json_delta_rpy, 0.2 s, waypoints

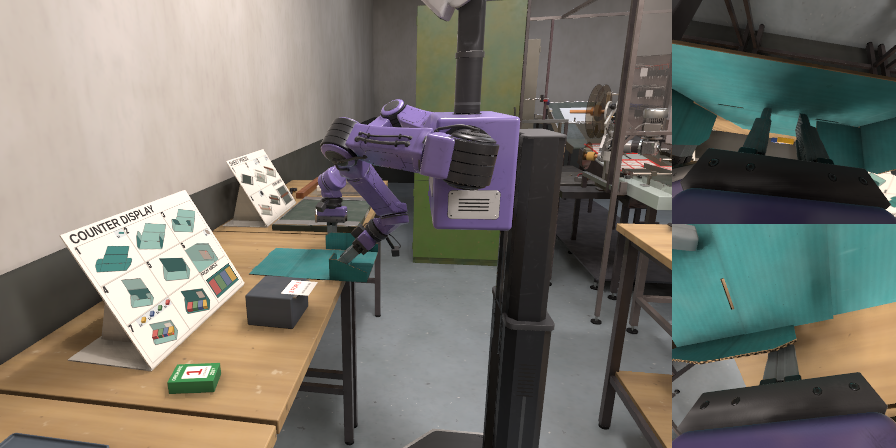R 437 -275 900, 1 12 -99, 100 -7 0, 0. L 374 -117 901, 72 -7 -69, 9 100 0, 36. Base. Camera 178 1159 1374, 16 -95 -27, -99 -16 -3

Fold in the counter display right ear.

{"right": {"position": {"x": 3.9, "y": 6.1, "z": 0.9}, "rotation": {"roll": 0.0, "pitch": 0.0, "yaw": 5.0}}, "left": {"position": {"x": 1.5, "y": 0.8, "z": -7.0}, "rotation": {"roll": 0.3, "pitch": 0.8, "yaw": 0.0}}}
